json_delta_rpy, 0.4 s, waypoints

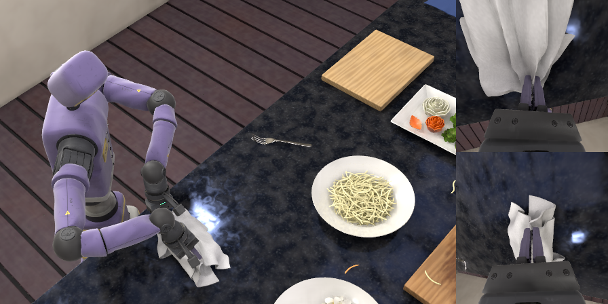R 351 -348 80, 37 -4 -93, -75 -61 -27, 2. L 252 -201 32, 3 -29 -95, -83 -54 14, 3. Camera 503 -1168 1440, -3 66 -75, 100 -3 -6

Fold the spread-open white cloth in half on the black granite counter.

{"right": {"position": {"x": 0.0, "y": -0.1, "z": 0.0}, "rotation": {"roll": -0.2, "pitch": -0.1, "yaw": 0.0}, "grip": 0.00}, "left": {"position": {"x": -0.1, "y": 0.2, "z": 2.2}, "rotation": {"roll": 0.1, "pitch": 0.1, "yaw": 0.0}, "grip": 0.41}}
